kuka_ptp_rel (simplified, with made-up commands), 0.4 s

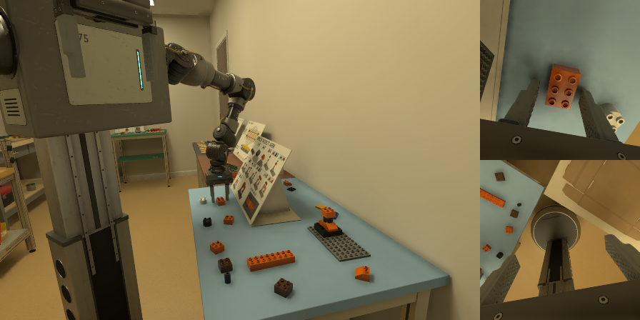R joints 142 21 -109 131 -58 37 -158, 363 -132 487, 0 0 -100, 0 -100 0, 110. L joints 31 82 -121 124 0 -42 53, 85 450 20, 0 0 -100, -66 -75 0, 52. Torso joints 924. Camera 739 -378 439, -53 81 -23, 84 54 -3

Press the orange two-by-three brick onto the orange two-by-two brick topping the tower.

R: PTP_REL {A1 -0.02, A2 -0.05, A3 -0.02, A4 -0.07, A5 -0.01, A6 0.01, A7 -0.03}
L: PTP_REL {A1 0.00, A2 -0.02, A3 0.01, A4 -0.10, A5 -0.05, A6 0.08, A7 0.05}
L: GRIP(19.6)
